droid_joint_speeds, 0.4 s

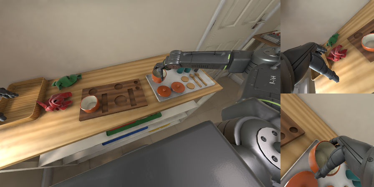R joints 98 69 -115 112 53 -49 60, 529 -306 959, 0 0 -100, 100 0 0, 81, tips 13 -17 100, 18 94 102, 4 90 105, -11 88 103, -24 86 87. L joints 0 81 21 126 74 -81 33, 432 370 1110, 0 0 -100, -100 0 0, 81, tips 13 10 103, 18 -89 104, 3 -90 105, -11 -90 102, -24 -88 86. Torso joints 755. Base. Head -20 55. Camera 121 -25 1414, 54 -20 -82, -34 -94 0

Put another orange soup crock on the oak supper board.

[-0.06, -0.36, 0.04, 0.23, -0.21, -0.31, 0.57, 0.00, 0.000, 0.000, 0.000, 0.000, 0.000, 0.000, 0.000, 0.000, 0.000, 0.000, 0.000, 0.000, 0.000, 0.000, 0.000, 0.00, 0.00, 0.00, 0.00, 0.01, 0.00, 0.00, 0.00, 0.000, 0.000, 0.000, 0.000, 0.000, 0.000, 0.000, 0.000, 0.000, 0.000, 0.000, 0.000, 0.000, 0.000, 0.000, -0.002, 0.000, 0.000, 0.000, 0.00, 0.00]
